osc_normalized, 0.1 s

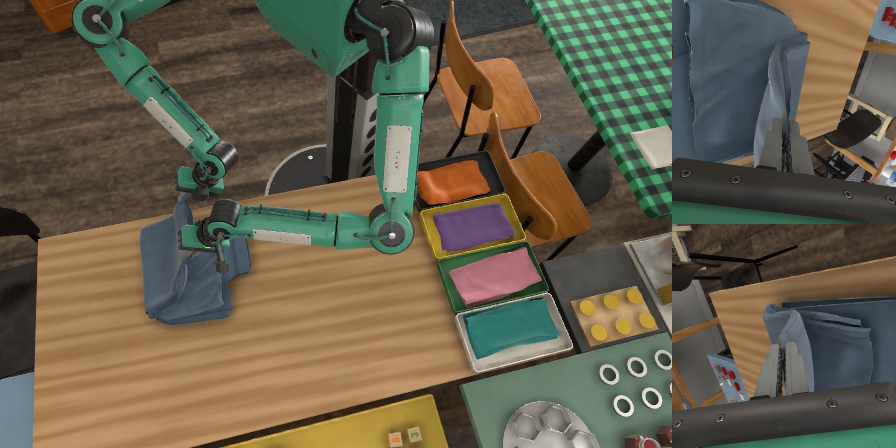R 554 -10 184, 51 -34 -79, -66 44 -61, 5. L 644 122 182, 51 -34 -79, 66 -44 61, 5. Base. Camera 688 652 1293, -31 -27 -91, -71 70 3

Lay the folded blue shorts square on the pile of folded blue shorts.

[-0.007, 0.004, -0.004, -0.004, -0.003, 0.000, 0.94, -0.008, 0.009, -0.003, 0.000, 0.000, 0.000, 0.95, 0.000, 0.000, 0.000]
